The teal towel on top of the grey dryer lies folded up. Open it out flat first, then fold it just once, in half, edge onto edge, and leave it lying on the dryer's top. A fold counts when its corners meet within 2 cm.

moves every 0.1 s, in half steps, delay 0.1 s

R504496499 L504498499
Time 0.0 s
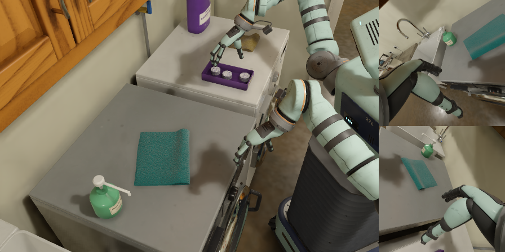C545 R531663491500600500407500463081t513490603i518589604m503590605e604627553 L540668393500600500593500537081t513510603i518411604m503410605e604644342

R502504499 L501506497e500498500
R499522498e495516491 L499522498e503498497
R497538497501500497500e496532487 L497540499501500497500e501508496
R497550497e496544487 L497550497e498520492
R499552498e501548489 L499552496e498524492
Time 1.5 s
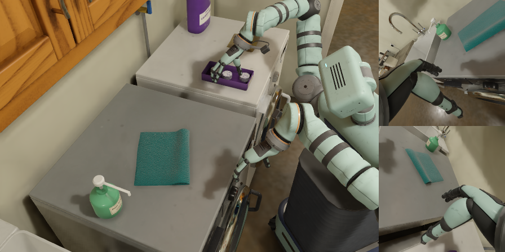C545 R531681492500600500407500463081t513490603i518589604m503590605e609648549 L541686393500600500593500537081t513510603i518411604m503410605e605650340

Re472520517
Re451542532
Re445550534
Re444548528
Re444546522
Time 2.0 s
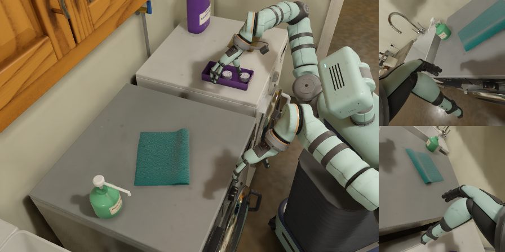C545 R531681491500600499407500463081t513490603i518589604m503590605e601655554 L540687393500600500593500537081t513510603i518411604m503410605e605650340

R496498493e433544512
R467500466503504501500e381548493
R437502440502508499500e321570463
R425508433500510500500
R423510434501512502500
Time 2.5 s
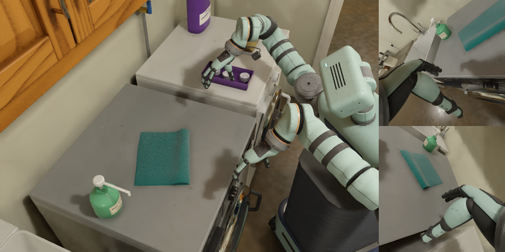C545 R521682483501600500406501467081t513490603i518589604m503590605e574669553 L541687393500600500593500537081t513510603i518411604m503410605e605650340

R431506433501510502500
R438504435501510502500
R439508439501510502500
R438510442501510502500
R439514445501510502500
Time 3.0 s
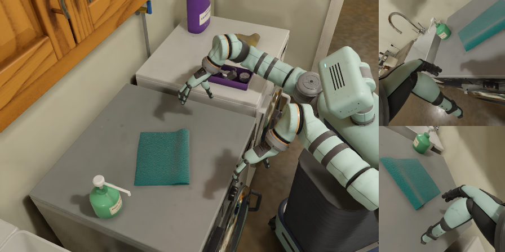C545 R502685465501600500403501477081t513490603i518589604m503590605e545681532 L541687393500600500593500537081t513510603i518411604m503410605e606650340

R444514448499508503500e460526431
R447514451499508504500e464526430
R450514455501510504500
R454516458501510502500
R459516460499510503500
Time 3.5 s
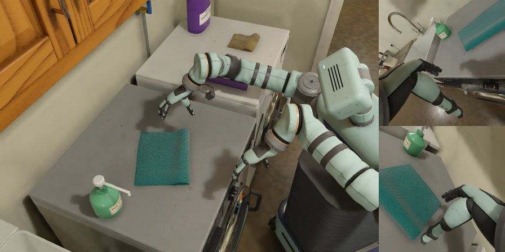C545 R486689451500600501401500486081t513490603i518589604m503590605e535685513 L540687393500600500593500537081t513510603i518411604m503410605e605650340

R462518466499510503500
R463518468501510502500
R466518471501510502500
R471520473499510503500e493522452
R475520479499510503500e495524456
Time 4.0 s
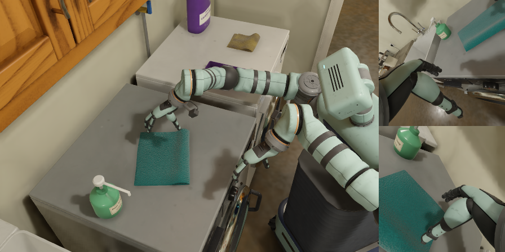C545 R475695441499600500400499495081t513490603i518589604m503590605e532687500 L540687393500600500593500537081t513510603i518411604m503410605e605650340

R480520483501508502500
R483522486501508502500
R488520487501510502500
R493520492501510502500
R496520495498510501500
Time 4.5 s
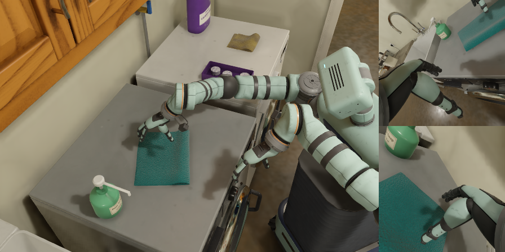C545 R470701436499600501400499504081t513490603i518589604m503590605e531691491 L540687393500600500593500537081t513510603i518411604m503410605e606650340

R499522498
R502522499500502500500
R504524501
R504528501
R504530501
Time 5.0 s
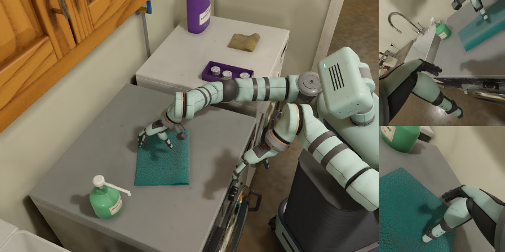C545 R469709436499600501400499508081t513490603i518589604m503590605e531695491 L540687393500600500593500537081t513510603i518411604m503410605e606650340

R503534501
R503534501
R504530501
R504518501
hold
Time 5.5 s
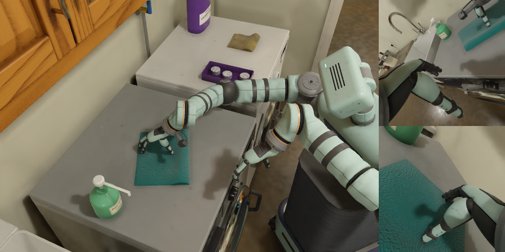C545 R470716436498600500400498508081t513490604i518590604m504591605e531699493 L541687393500600500593500537081t513510603i518411604m503410605e606650340

Rm500498501
Rt500498499m500497501
R504516501500496500500
R518516505500482500500
R535516510501468497500i500498501m500496502
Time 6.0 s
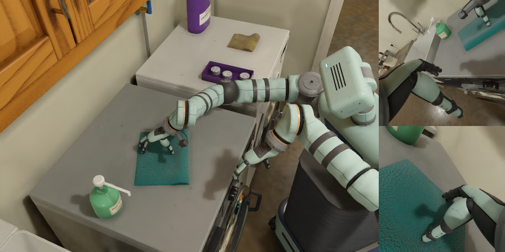C545 R470716436498600500400498506081t514491603i518590604m503592604e531700493 L541687392500600500593500537081t513510603i518411604m503410605e605650340

R541516512501462497500t498496499
R543516512500460500500m501493502
R543516512500460500500t496494498m501492502
R542516514501460497500t495494498m501492502
R541516512501458497500t495494497m501492502
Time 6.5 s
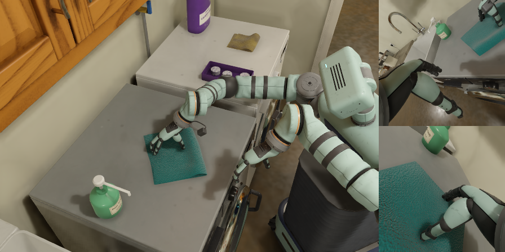C545 R480716439498600500404498471081t516492604i517589604m503592605e533703506 L541687392500600500593500537081t513510603i518411604m503410605e605650340

R543516512500458500500t495494497i501498501
R501498502500500500500m501491502
R501498502t497498499
Rt498501500m501492501 L501496504
Rt500503502i500501500
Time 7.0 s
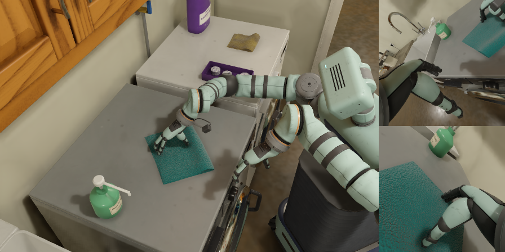C545 R482716439497600500406497466081t510486601i518588605m504588606e534704509 L541687392500600500593500537081t513510603i518411604m503410605e605650340

Rt501503502
Ri499502499m500497500
Rt503501501e500494500
Rm500498500e501470510
R503500501e503450518
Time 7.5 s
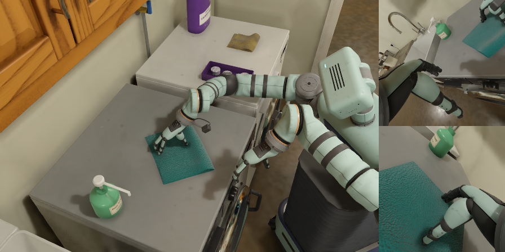C545 R482716439497600500406497465081t511488603i518587605m504586605e534703509 L541687393500600500593500537081t513510603i518411604m503410605e605650340

Rt502502501m500500501e506444519
Ri500504499e507444515
Rm500500501e507444510
Rm500501501e508446506
Ri500501500m500501500e509448501
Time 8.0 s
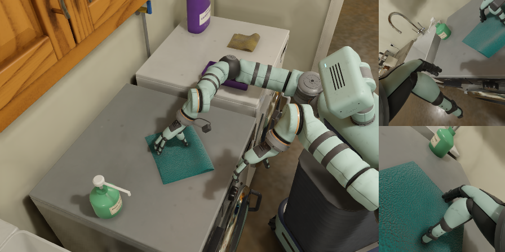C545 R482716439497600500406497465081t513489603i518590604m504587606e536687515 L541687393500600500593500537081t513510603i518411604m503410605e606650340

Ri500499500e505466496
Rm500501499
Rm500502499
Rm499502500
Ri500503499
Rm499502500
R503504501499498498500i501504499
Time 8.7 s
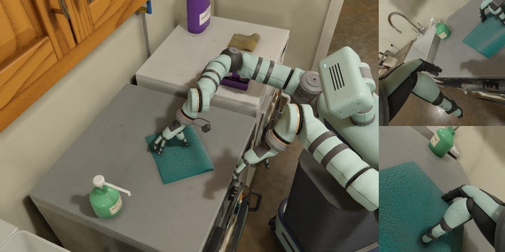C545 R482716439497600499406497466081t513489603i517587605m504589605e537679515 L541687393500600500593500537081t513510603i518411604m503410605e605650340

R503508501501498496500i501502499
R511510501501486496500m499502500
R523508501499472498500
R532508503499464498500m501499501
R537508503501462497500m502497501
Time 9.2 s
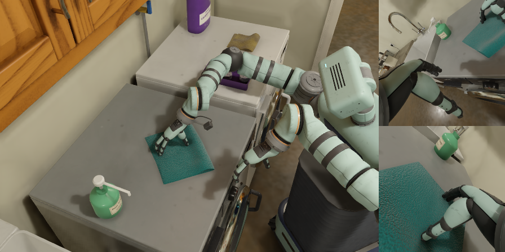C545 R484716440499600499410498456081t514492604i518590604m502593604e538680518 L541687393500600500593500537081t513510603i518411604m503410605e605650340

R537508503502462499500t499496498m502496501
R536508501500462500500t499495498m503495501
R535508504499462498500t499494498i500499500
R535508504499460498500i500498501m503494502 L500498500
R537506503499460498500t500495499
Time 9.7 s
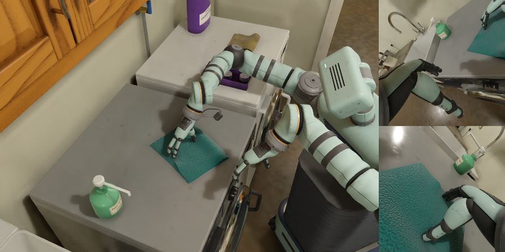C545 R493716440499600499431498428081t513492604i518590603m502593604e541682525 L541687393500600500593500537081t513510603i518411604m503410605e605650340

R536506501499460498500m503494502
R536506501501460497500t501497499m503493502
R537506503501462497500i499498500e501506504
R537508503501462497500m503493501e501506504
R537506503503460497500t500499499m503493501
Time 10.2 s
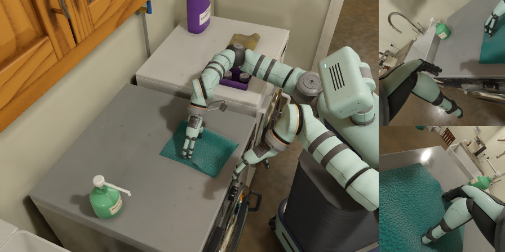C545 R502716441499600497461497408081t513488603i518589604m503591605e543683529 L540687393500600500593500537081t513510603i518411604m503410605e605650340

R536506501503460497500i500498500
R534506502501460497500t501501500i500497501
R537506503504460499500t501502500i500496501
R537506503504462499500t501503501i500495501
R536506501503462497500t501504501i500494501
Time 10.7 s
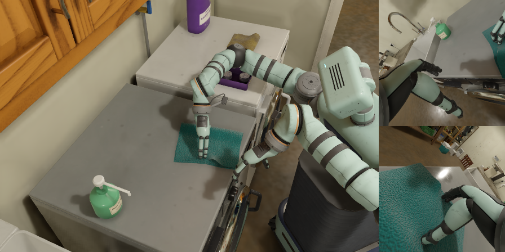C545 R510716442500600497496497400081t512488602i518586604m503588605e543685530 L540687393500600500593500537081t513510603i518411604m503410605e605650340

R536506501503460497500t501504502i500494502
R536506501504460499500t502505502i500494502m503499502
R536506501504462499500t502505502i500493502
R526508502504474499500t502505501m503501501
R511508501504488499500i500494501m503502500
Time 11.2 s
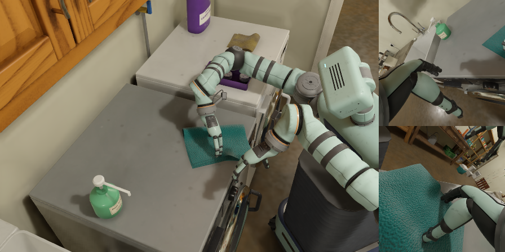C545 R519716443501600497530497405080t513492604i518582606m503586606e542687529 L540687393500600500593500537081t513510603i518411604m503410605e605650340

R504508501m503503500
Rm503504500
hold
Rt502503500m503504499
Rt502502500i499495501m502504499
Rt502501499m502504499
hold
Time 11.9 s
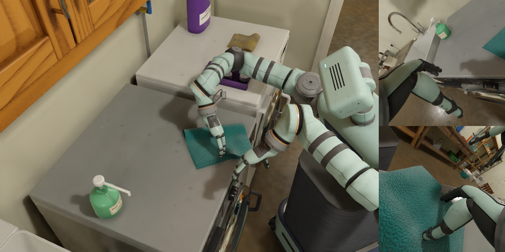C545 R520716443502600497534497406078t514494604i517581606m505589606e542687528 L541687393500600500593500537081t513510603i518411604m503410605e605650340

R502508499503498501500i500495501m500503500
Rt501501501
Rt500501501
Ri501496501m499501500
Rm499501499
Rt500500499
Ri502497500m499501499
Rt499500499m499501500
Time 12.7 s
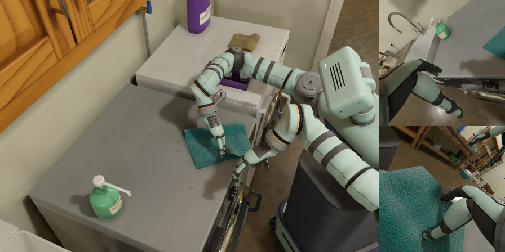C545 R520716443502600497535497406079t514494603i517581606m505591605e542687528 L541687393500600500593500537081t513510603i518411604m503410605e605650340

Rt499501500i502498500m499500500
hold
Rm499500500
Ri501497501
Ri501496501
Rt498501500m499499500
Rm499499501
Ri502495501
Rm499499501
hold
Rm499499500
R503506501
Ri501495501m500499500
hold
hold
Rm500498500
Ri502494501
hold
Rm500499501
Rt500501500
hold
hold
Ri501494501
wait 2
R503484501
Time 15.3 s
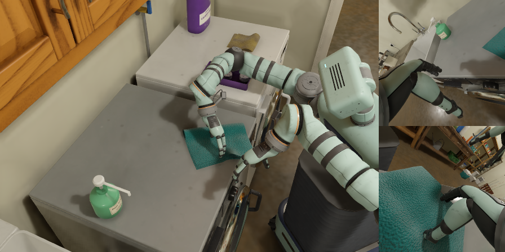C545 R520716443502600497535497406077t513495603i518580606m503589606e542687528 L541687393500600500593500537081t513510603i518411604m503410605e605650340

R496462499t500505503i500494502m500497500
R465466481503504501500t500503502i500502499m500495499
R434484464502508499500t500505501i499503498m500493499
R429496461500508500500t500505500i500499498m500490500e472500435
R442504468501508502500m500495500e479502446
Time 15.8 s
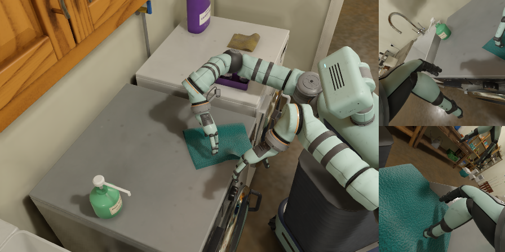C545 R512710439502600498532498405070t513498605i518578607m503584605e538686521 L541687393500600500593500537081t513510603i518411604m503410605e605650340

R469520482t500504500i500501499m500495500
R492536494t500502500m500499500
R502526499t500510500i500496500m500496500
R502508499t500501500i500499500m500498500
Rt500506500i500498500
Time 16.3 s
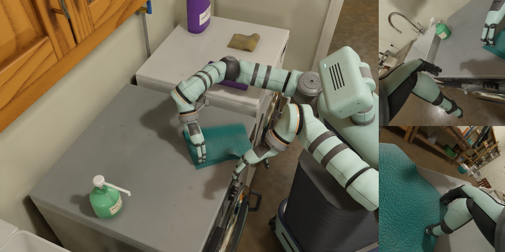C545 R504715435501600499529498404061t513503604i518576606m503578605e536688515 L541687393500600500593500537081t513510603i518411604m503410605e606650340

Rt501515500i500493500m500495500
Rt501521499i500489500m500493500
Rt501518499i500491500m500494500
Rt500511499i500495500m500496500 Lt500499500i500501500m500502500
Rm500496500 L494500495500512500500t500496501i500503501
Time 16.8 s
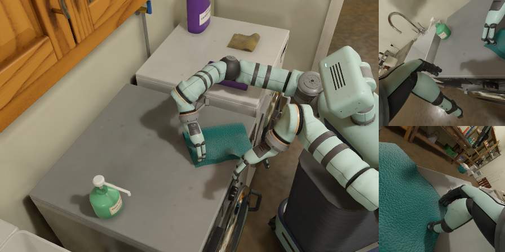C545 R504715435501600499529499404047t513511605i518570606m503572605e535688514 L541687393500600500593500537081t513510603i518411604m503410605e605650340

Rt500506500m500497500 L485502492500528500500t500499500m500501500
Rt500505500 L482506489500534500500t500499501m500502500
Rt500499500i500499499 L482506489500534500500t500498501i500502501
Rt500502500m500499500 L481506491501534502500t500495501m500501500
Rt500509499i500496500m500497500 L481506493501534502500t500490502i500504501m500502500
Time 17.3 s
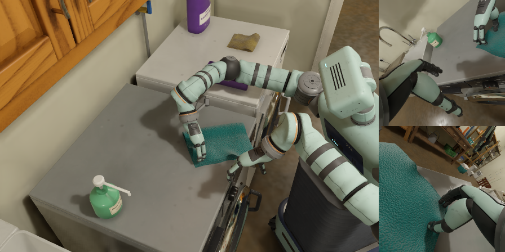C545 R504715435501600499529499404046t513511604i518569606m503569605e535688514 L537688391501600500599499514081t513508604i518414605m503413605e604657335

Rt501516498i500491500m500496500 L481506491500536500500t500498500i500502500m500504500
Rt501519497i499490499m500495499 L481506491502536499500t500498500m500502500
Ri499490499m500494499 L482506491502534499500t500503499i500495498m500501500
Rt501517497i500491498m500494499 L482506491500534500500t500499499i500498498m500504500
Rt501514498i500492499m500494500 L482504491500534500500
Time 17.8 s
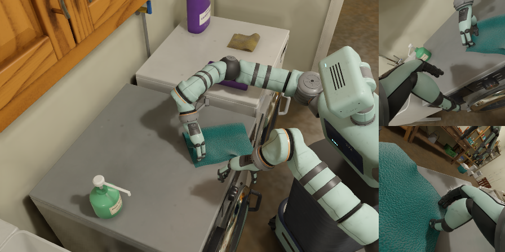C545 R504715435501600499529499404033t513518603i517563605m503566604e535688514 L531691389501600500598500480072t513502605i518420607m504416605e602667331

Rt501512498i500491499m500495500 L481504491500534500500t500496500i500499499m500505500
Rm500495500 L481506493501536502500i500497498m500503500
Rt501512497i500493499m500495499 L483508493501536502500t500497500i500498498m500504500
Ri500494499m500494499 L482506491500534500500t500499500i500498499m500501500
Rt500512497 L482506491500534500500t500494500i500497499m500502500
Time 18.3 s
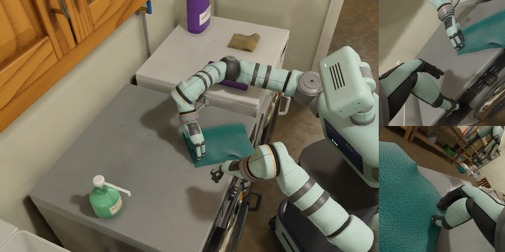C545 R504715435501600499529498404021t514525603i517556604m503561604e535688515 L526693386500600500586500448066t513499605i517420607m504421605e599675330

Rm500496500 L482506491500534500500t500497500i500498499m500503500
Rt500512497i500493499m500497500 L483506493500534500500i500502499
Ri500492498 L488504495501522502500
Rt501513496m500498500 L497500497501508502500i500504500
Ri500491498m500498500 Li500505500
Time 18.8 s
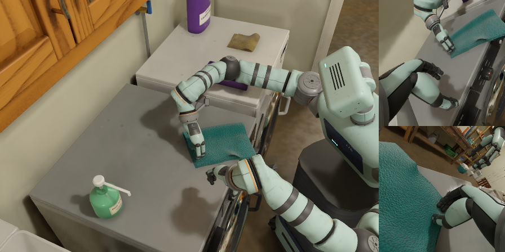C545 R504715435501600499529498404016t514527603i518556605m503554604e535688515 L521695384500600501567500425060t513496605i517421605m504425605e594680334

hold
hold
Rt501513496m500499500
hold
hold
Rt501514496i499490498m500499500
hold
hold
Rt501515496i500490497m500498500
Rt501515495m500498499
Ri500489497
Rm500497499
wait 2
L501496497
Rt501515495
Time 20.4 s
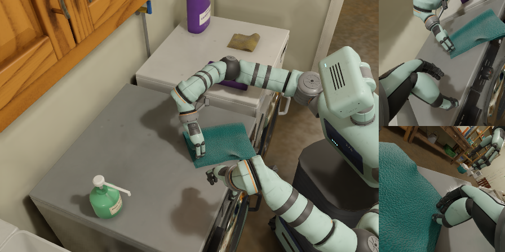C545 R504715435501600498528498404013t514528604i518556605m503551604e535688515 L521695384500600501566501425058t513496604i517425605m504425605e594680334

L502496499
hold
hold
R505474517491510499500
R510448539484520496500
R513452548482524497500i499494498
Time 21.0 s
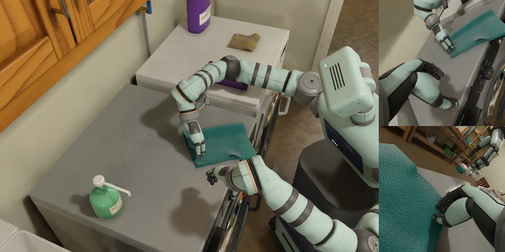C545 R504713436502600496525496403003t514535602i518550604m503550604e536688517 L521695384500600501566501425058t513496604i517425605m504425605e594680334

R517470549481526500500t500504499m500499500 L505496503498500501500
R518484551483528499500t499493504i500501502m500499502 L504498501
R520490550483528499500t499494504m500499502
R522494550484528501500t499496503i501500501m500498501
R522494545487524500500t500501501i500496500m500496500
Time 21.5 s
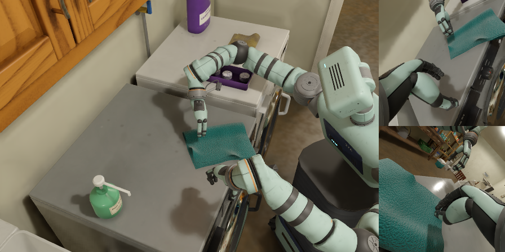C545 R508706449499598479500479402001t513535603i517548605m503549605e549685538 L521694384500600500566500425058t513496604i517425605m504425605e594680334

R514494525493512498500t500503500m500495500
Rt500503500i500496500
Ri500496500m500496500
R505498503498502501500t501505498i500497499m500499499
R518496524492514502500t501512496i499492497m500497498
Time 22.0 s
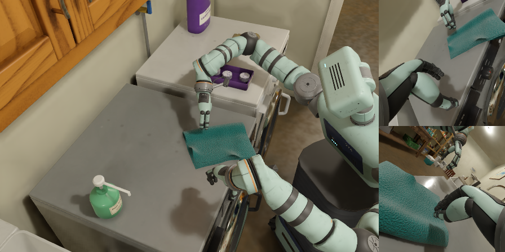C545 R510705455497596473489473404000t512536605i518545606m503543605e557682546 L521695384500600500566500425058t513496604i517425605m504425605e594680334

R526494544488524502500m500497498 L506494500
R521496533490516503500t501504499i500497499m500499500 L506494500
R509498510496506501500
Rt501503499i500497499
Rt501503499i500498499
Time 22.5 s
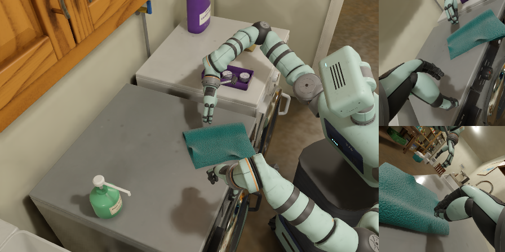C545 R514705462491594467478465409000t512537604i518544605m503543605e569674553 L521694384500600500566500425058t513496604i517425605m504425605e594680334

hold
hold
R506494500
R506494500t500503499
R506494500500498500500
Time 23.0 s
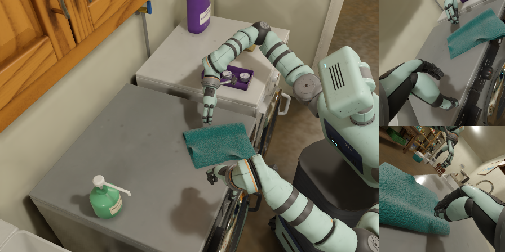C545 R514705462492594467478466409000t513537604i518545605m503543605e569674553 L521694384500600500566500425058t513496604i517425605m504425605e594680334

hold
hold
R492494480506490500500
R481492458513480500500t500502499
R475494451515478500500t500495500i500503500m500504500
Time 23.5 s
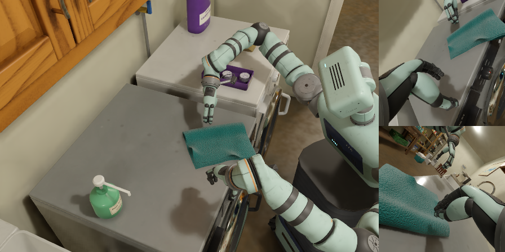C545 R514704460493595468481467407000t512537604i518545605m503543605e566677551 L521694384500600500566500425058t513496604i517425605m504425605e594680334

R477494453515476500500t500496500i499501500m500503500
R483492457515476502500t500490500i500506500m500509500
R486492460515478502500t500496500i500502500m500503500
R486494462515478500500t500492500i500507500m500507500
R487496466513476500500t500497500i500503500m500502500
